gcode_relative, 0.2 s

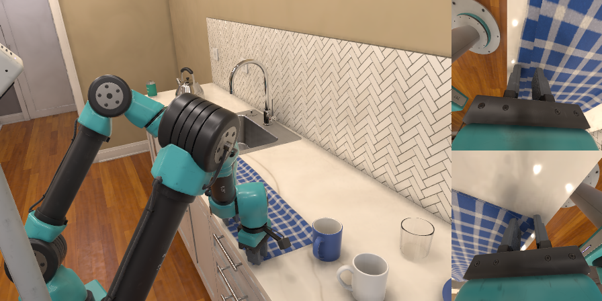R 493 -141 927, 4 1 -100, -97 -25 -4, 27. L 557 49 926, 4 -1 -100, 94 -33 4, 23. Camera -72 -760 1639, 56 71 -42, 76 -65 -9

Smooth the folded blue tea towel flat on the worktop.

T1 G91 G1 X-0.1 Y0.1 Z-4.0
T2 G91 G1 X0.4 Y0.2 Z-4.2
